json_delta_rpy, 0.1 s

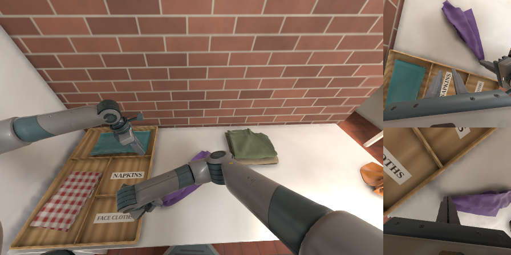R 349 172 836, 23 -20 -95, 72 -62 31, 2. L 531 269 1020, 7 -16 -98, -88 -48 1, 30. Base. Head 2 45. Camera 137 6 1585, 70 2 -71, 3 -100 0

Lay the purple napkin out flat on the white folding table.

{"right": {"position": {"x": -0.7, "y": 0.8, "z": -1.1}, "rotation": {"roll": -0.2, "pitch": -0.3, "yaw": 0.0}, "grip": 0.00}}
